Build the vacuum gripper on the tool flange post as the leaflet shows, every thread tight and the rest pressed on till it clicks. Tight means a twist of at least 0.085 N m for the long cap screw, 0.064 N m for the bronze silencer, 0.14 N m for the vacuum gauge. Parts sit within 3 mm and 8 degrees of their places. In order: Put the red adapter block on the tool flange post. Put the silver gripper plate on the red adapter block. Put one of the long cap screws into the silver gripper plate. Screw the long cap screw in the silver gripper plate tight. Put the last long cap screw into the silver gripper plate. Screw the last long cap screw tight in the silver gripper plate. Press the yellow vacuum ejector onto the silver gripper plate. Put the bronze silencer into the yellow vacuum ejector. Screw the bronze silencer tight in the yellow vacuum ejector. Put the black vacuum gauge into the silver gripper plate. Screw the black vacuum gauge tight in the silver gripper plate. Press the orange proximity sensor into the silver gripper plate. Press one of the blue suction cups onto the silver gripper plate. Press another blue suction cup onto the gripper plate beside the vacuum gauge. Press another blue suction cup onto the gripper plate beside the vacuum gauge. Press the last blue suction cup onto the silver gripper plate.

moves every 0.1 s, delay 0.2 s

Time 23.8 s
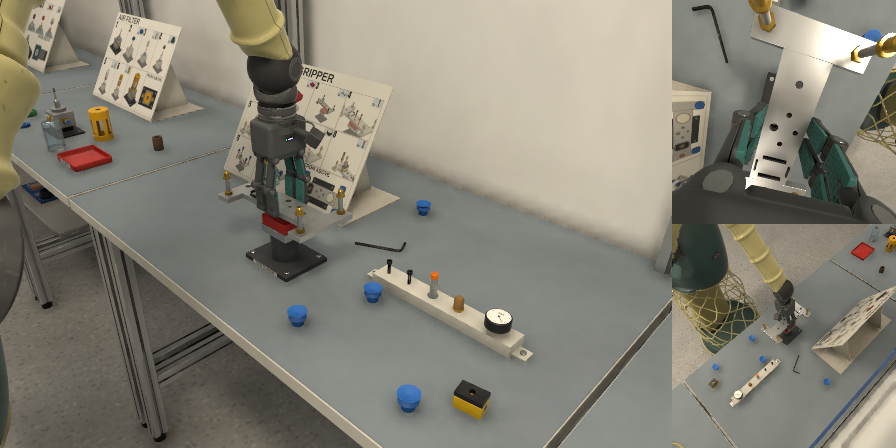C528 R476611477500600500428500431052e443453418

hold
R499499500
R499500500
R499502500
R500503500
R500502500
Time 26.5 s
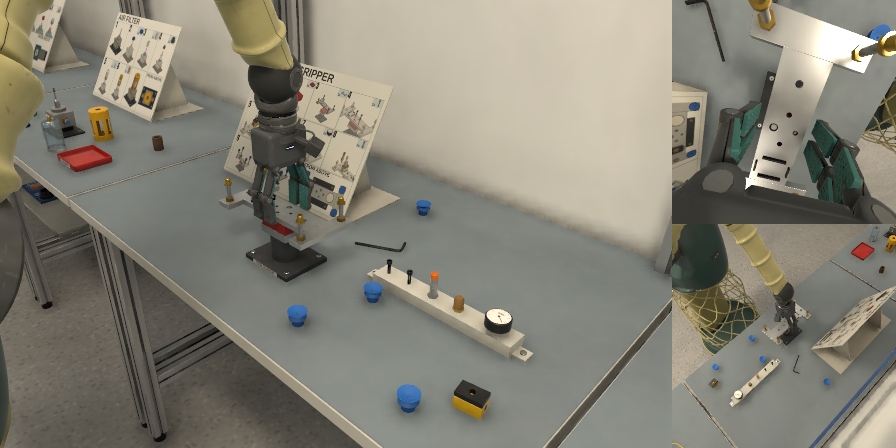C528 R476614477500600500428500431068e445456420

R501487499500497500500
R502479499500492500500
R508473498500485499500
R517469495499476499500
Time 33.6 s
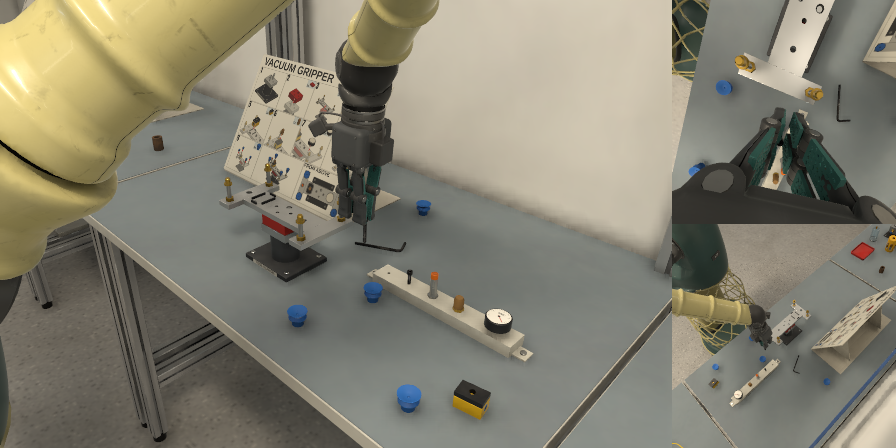C528 R506603454495600504557499582009e527473357

R464489519500453500500e502512523
R464492520500457500500e499510526
R468495520500463501500
R473499519500470501500
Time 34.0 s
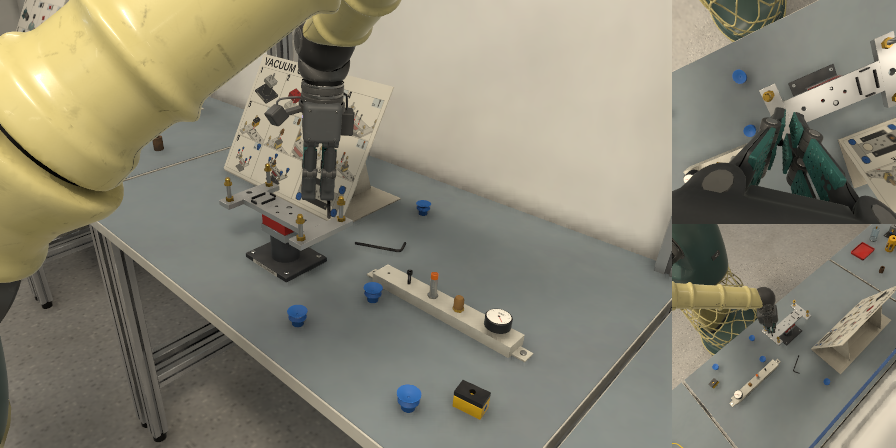C528 R491597461494600499484500599009e528478364

R479505515500478501500
R486511511500486500500
R492512507501492500500
R497509502
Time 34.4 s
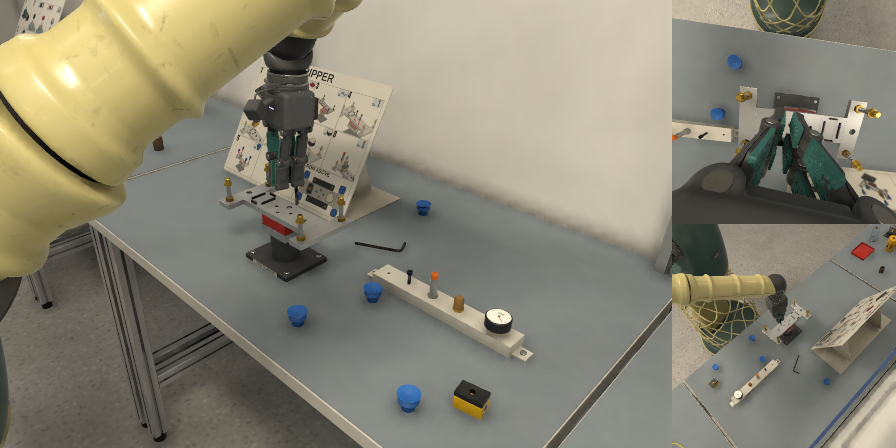C528 R478596469494600495441501581009e526481376

R500506500
hold
hold
R499500500
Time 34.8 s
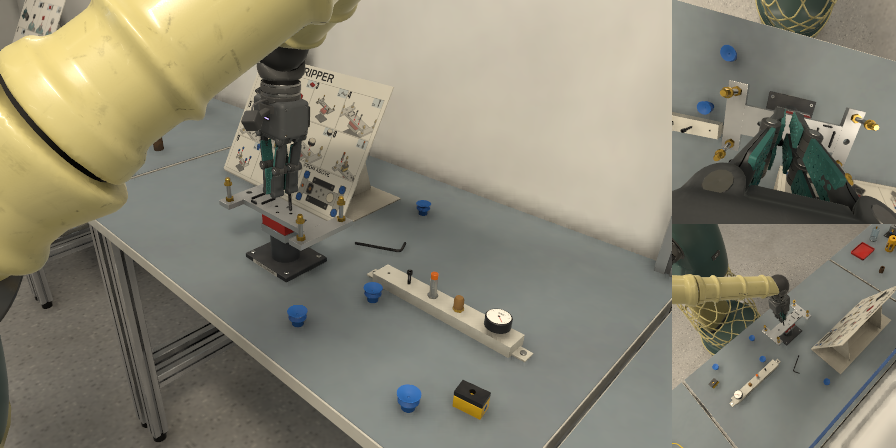C528 R476601470495600496435500576009e526483379

hold
hold
hold
hold
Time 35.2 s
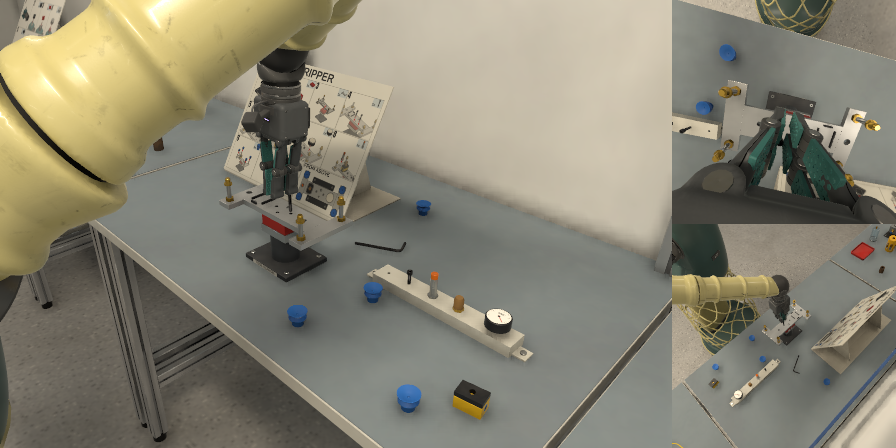C528 R476601470495600496435500576009e526483380

hold
R499501500
R499503500
R500505500
R500504500
R500503501
hold
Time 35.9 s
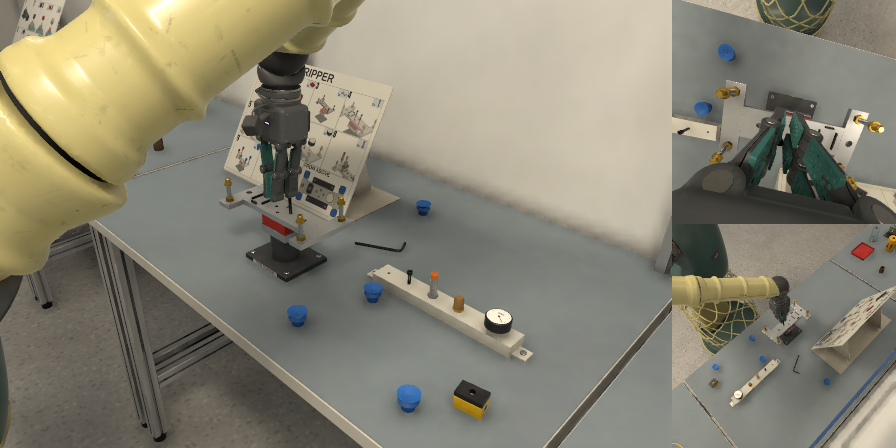C528 R476603470495600495435500576009e526484380

R499500500
hold
hold
hold
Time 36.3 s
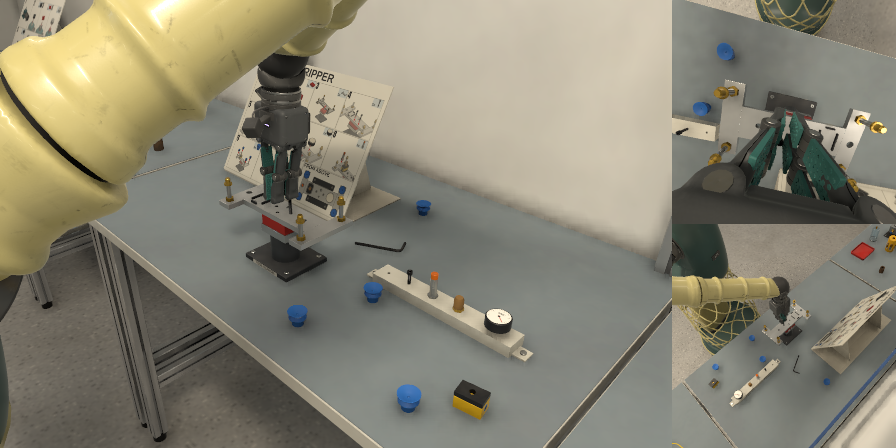C528 R476603471495600496435500576009e526484381

R499503500e503505500
R499506500e503506502
R500510500
R500512500
R499512499
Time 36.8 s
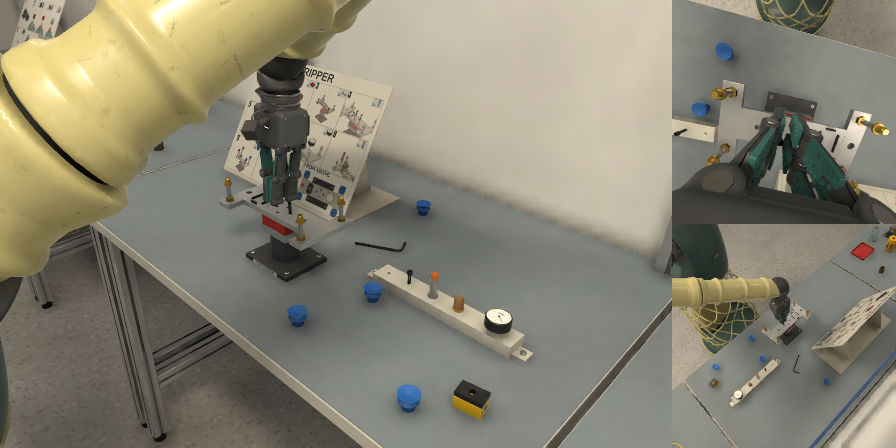C528 R476605470495600496435500576009e526486381

R499510500
R500507500
R500504501
R499502500
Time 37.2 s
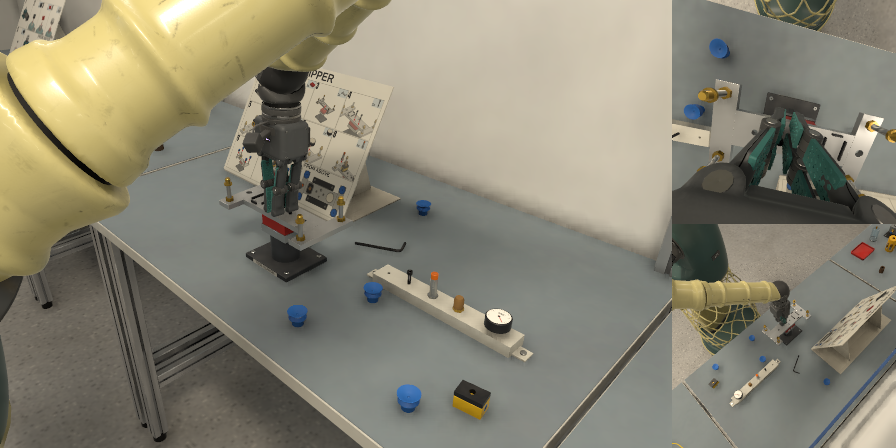C528 R476610470495600495435500576009e526487383

hold
hold
hold
hold
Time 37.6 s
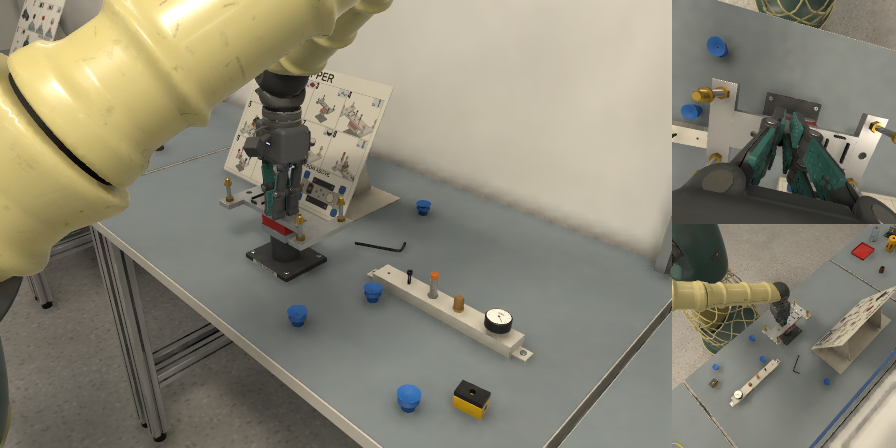C528 R476611470495600496435500576009e526488384

R499500501500507500500
R498500503500517500500
R497500505500531500500e492491504
R497500507500544500500
R498500508500551500500
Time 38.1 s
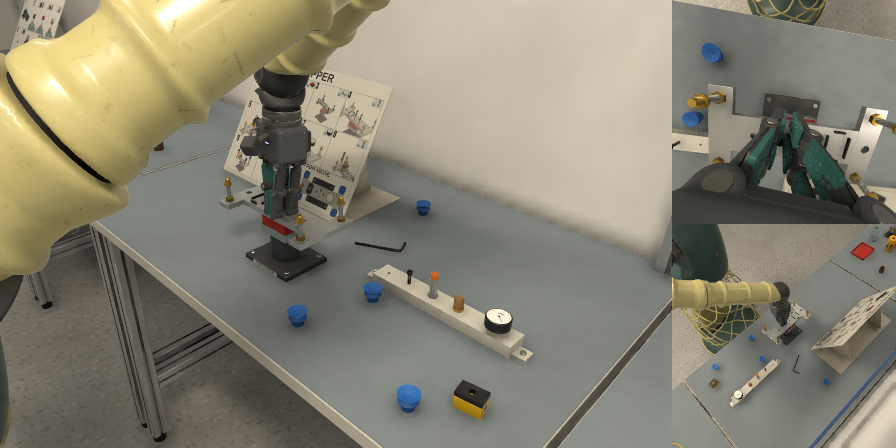C528 R476611471494600496445500584009e525486385

R500500508500553500500
R502500508500554500500e474475510
R503500507500554500500e470474512
R505500506500554499500e464472515
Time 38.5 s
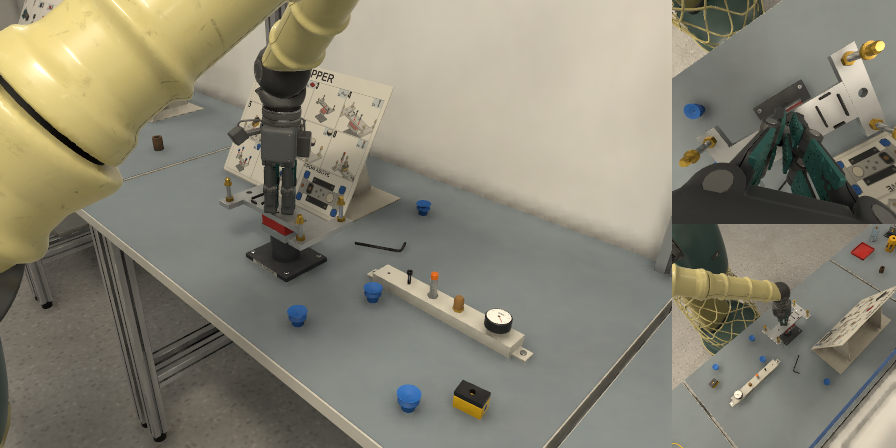C528 R475611474493600501517500599009e517478388

R506500505500554499500
R506500503499554499500
R507500502499554499500
R508500500499554499500
